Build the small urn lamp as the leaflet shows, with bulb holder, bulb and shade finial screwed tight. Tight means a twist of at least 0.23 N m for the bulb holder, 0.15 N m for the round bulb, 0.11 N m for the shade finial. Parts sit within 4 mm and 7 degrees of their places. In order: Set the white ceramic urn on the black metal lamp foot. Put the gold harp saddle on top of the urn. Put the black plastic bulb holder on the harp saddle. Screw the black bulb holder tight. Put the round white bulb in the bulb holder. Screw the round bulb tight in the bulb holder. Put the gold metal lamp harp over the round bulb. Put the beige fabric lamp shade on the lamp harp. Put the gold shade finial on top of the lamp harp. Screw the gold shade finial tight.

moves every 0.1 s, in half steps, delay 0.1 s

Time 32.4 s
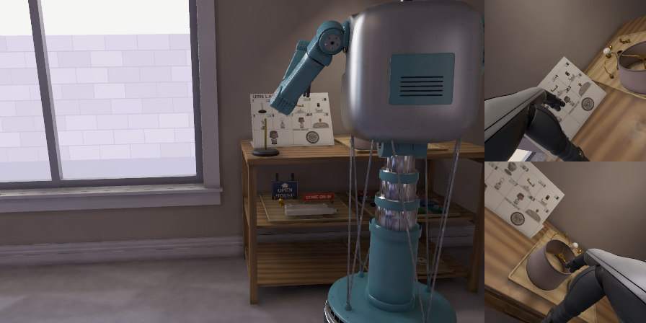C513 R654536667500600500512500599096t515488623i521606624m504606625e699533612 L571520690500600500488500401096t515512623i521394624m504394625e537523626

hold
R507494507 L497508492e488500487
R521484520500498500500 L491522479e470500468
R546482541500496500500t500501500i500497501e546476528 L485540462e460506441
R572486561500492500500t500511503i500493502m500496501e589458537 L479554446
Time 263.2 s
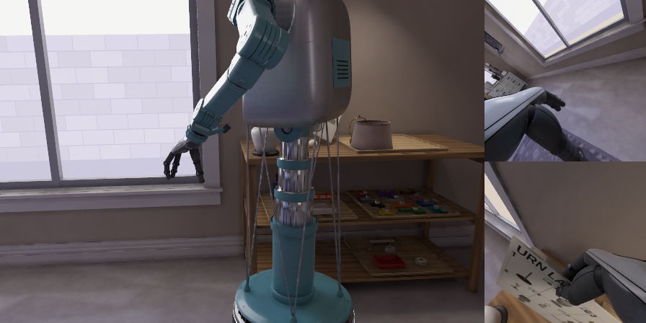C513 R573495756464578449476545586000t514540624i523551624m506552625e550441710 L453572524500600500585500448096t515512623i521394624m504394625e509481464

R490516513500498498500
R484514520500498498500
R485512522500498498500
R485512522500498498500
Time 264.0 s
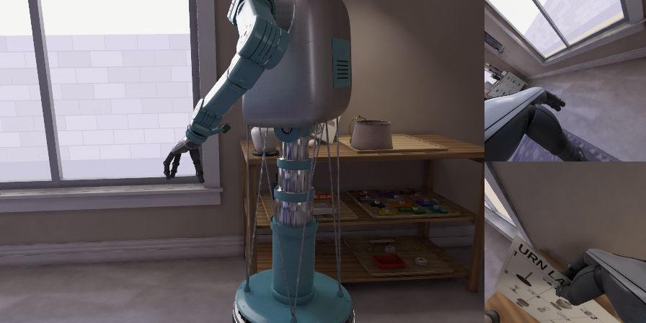C513 R567501764467579448475546585000t514540624i523551624m506552625e551446711 L453572524500600500585500448096t515512623i521394624m504394625e509481464

R457524510500498488500
R448532501502498484500
R441536498501500480500
R439538494501500480500
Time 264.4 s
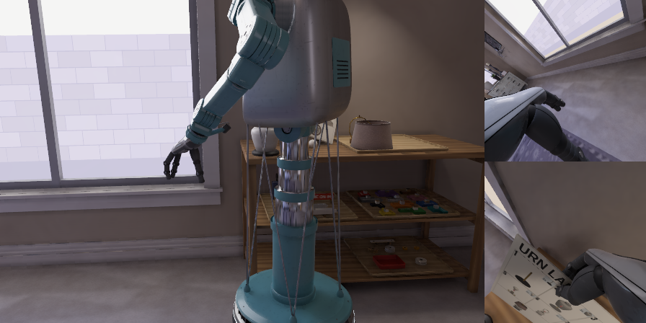C513 R558507765476582448479548585000t514540624i524551624m506552625e540450708 L453572524500600500585500448096t515512623i521394624m504394625e509481464

R441540496503500479500
R443542497503500479500
R445544499501500480500
R449544498501500480500
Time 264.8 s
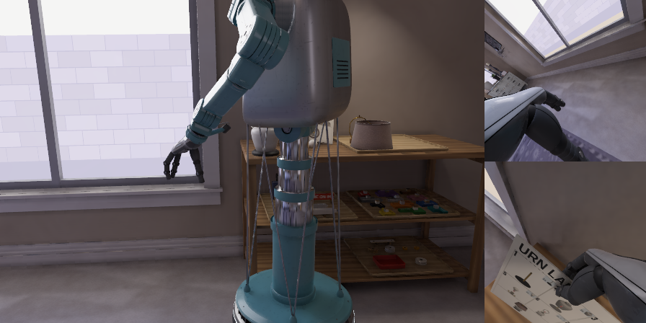C513 R546516764489586450487549586000t514540624i524551624m506552625e528457703 L453572524500600500585500448096t515512623i521394624m504394625e509481464

R454544500502500482500
R462536499502500486500
R471528498500498488500
R482518498501500492500
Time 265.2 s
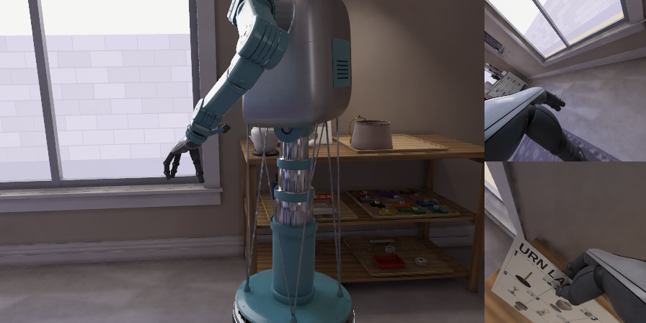C513 R538525764500587450493550587000t514540624i524551624m506552625e523463699 L453572524500600500585500448096t515512623i521394624m504394625e509481464

R488512500499500496500
R494506499500500498500t504533482
R496506499t502525488i495486493m499487492
Rt500509497i498495498m500495498
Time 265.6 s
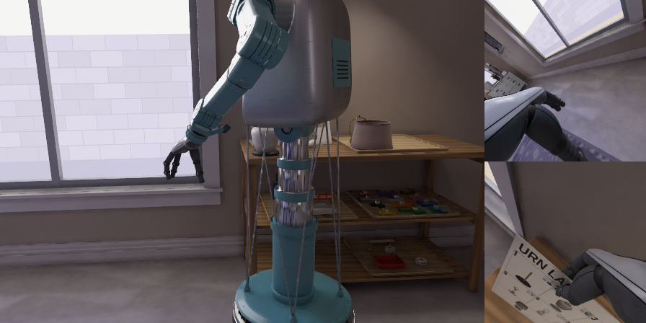C513 R535527764503587450495550586000t515540624i524551624m506552625e522464698 L453572524500600500585500448096t515512623i521394624m504394625e509481464

Rt500499500i502500500m500501500
Rt501499500i504501500
Rt500499500i501502500m500502500
Rt500499500i501502500m500502500
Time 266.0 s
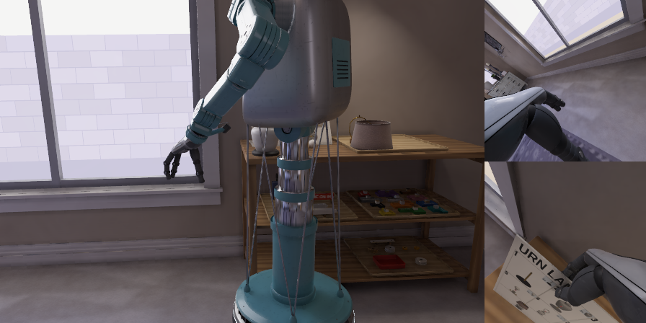C513 R535528764503587450494550586001t515538624i524553625m506554625e522464698 L453572524500600500585500448096t515512623i521394624m504394625e509481464

Rt500495500i501505500m500506500
Rt500489500i500512500m500512500
Rt500485500i500516500m500516500
Rt501483500i499518500m500517500
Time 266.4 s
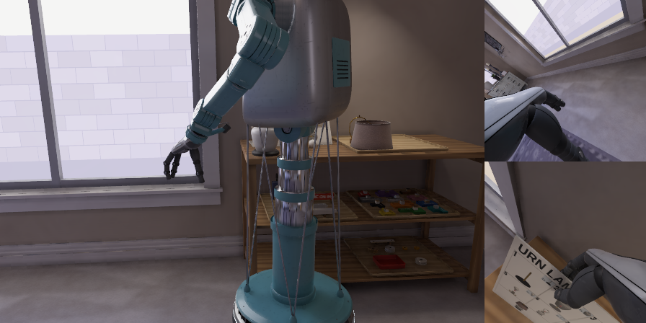C513 R535528764503587450494550586017t514530624i525562625m506563625e522464698 L453572524500600500585500448096t515512623i521394624m504394625e509481464

hold
hold
Rt500498500
hold
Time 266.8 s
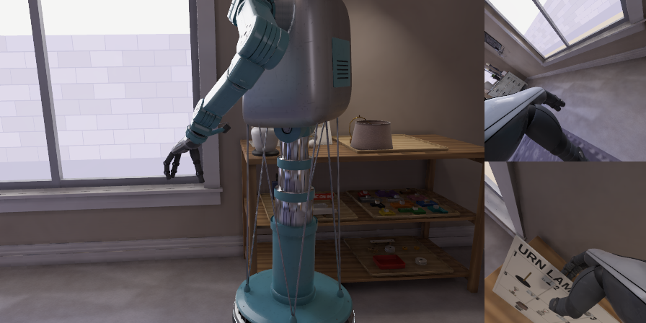C513 R535528764503587450494550586046t515516624i524577625m506577625e522464698 L453572524500600500585500448096t515512623i521394624m504394625e509481464

R500498502
R501490506
R502480512500500498500
R499464520i500500501
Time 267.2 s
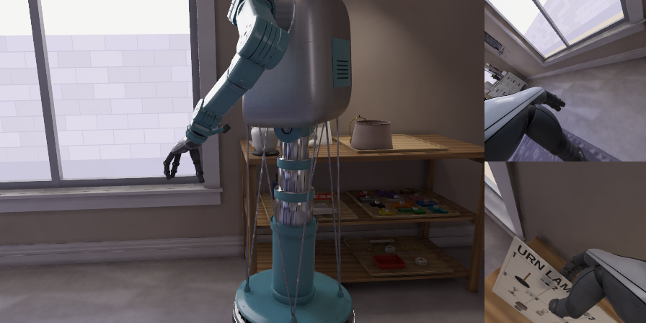C513 R535526765503587450495550586046t515516624i524577625m506577625e523463699 L453572524500600500585500448096t515512623i521394624m504394625e509481464

R497454525
R497458523
R500472514
R501486508
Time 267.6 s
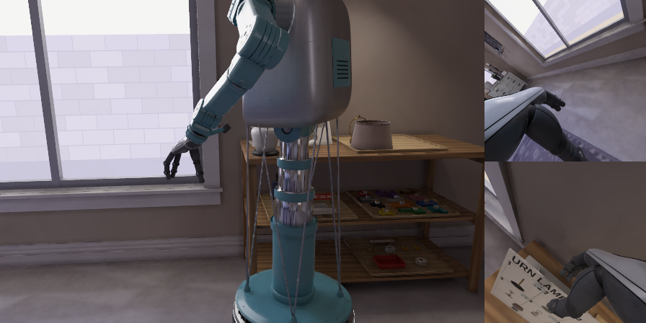C513 R535518769504586450495550586046t515516624i524577626m506577625e527459702 L453572524500600500585500448096t515512623i521394624m504394625e509481464

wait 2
R500500500
hold
R500496498
R500488498
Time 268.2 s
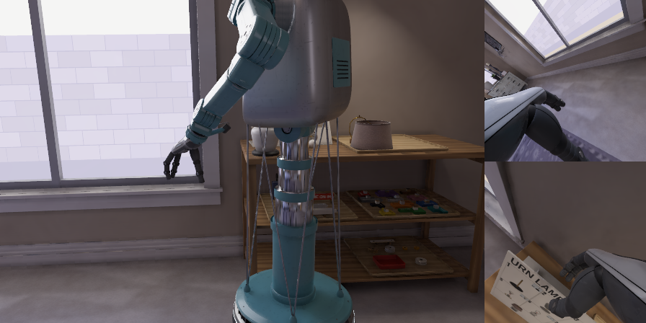C513 R535517770503587450495550586046t515516624i524577626m506577625e527459703 L453572524500600500585500448096t515512623i521394624m504394625e509481464

R499476492502498502500t500499500i500501500m500501500e487482490
R501466480506496501500e467476478
R501462464512494502500t500496500i500504500m500504500
R503464445519490504500
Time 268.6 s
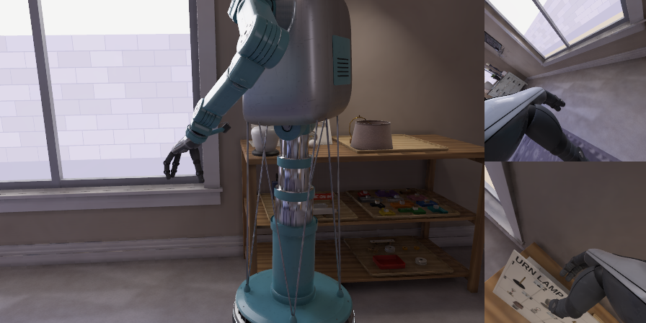C513 R535511766503589454492546589049t515515624i524579626m506579625e520455698 L453572524500600500585500448096t515512623i521394624m504394625e509481465

R503466433523486505500t500495500i500505500m500504500
R506466425527484505500t500496500i500504500m500504500
R510468422527484505500t500496500i500504500m500504500
R510470424525486505500t500495500i500504500m500505500
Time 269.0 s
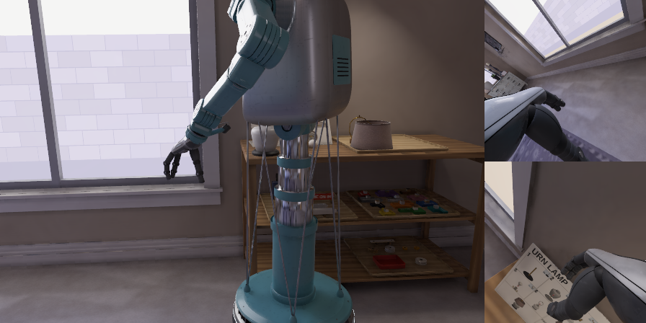C513 R537504751503596473481527594059t515510624i524584626m506584625e505452683 L453572524500600500585500448096t515512623i521394624m504394625e509481465

R508474436521488503500i500504500
R504482455514490502500t500497500m500503500e475486463
R503492473506494501500t500498500
R501498490
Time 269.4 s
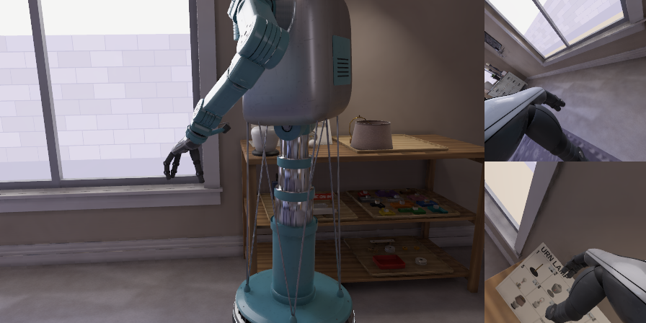C513 R538500742503599485474515595067t515506624i524588626m506588625e499450674 L453572524500600500585500448096t515512623i521394624m504394625e509481465

R500498498500500500500
R500500500
hold
B499499499
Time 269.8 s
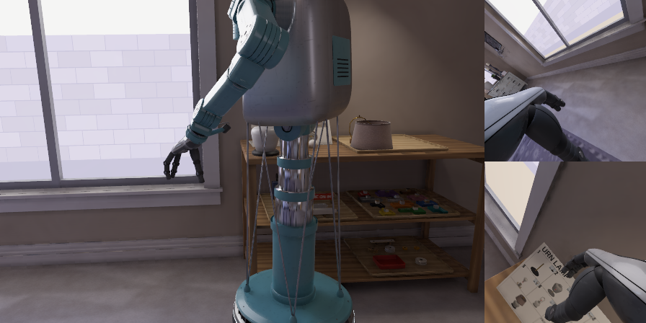C513 R538500741503599485474515595068t515505624i524588626m506588625e499449674 L453572524500600500585500448096t515512623i521394624m504394625e509481465

B493495491
B483488477
B471479462
B460472450
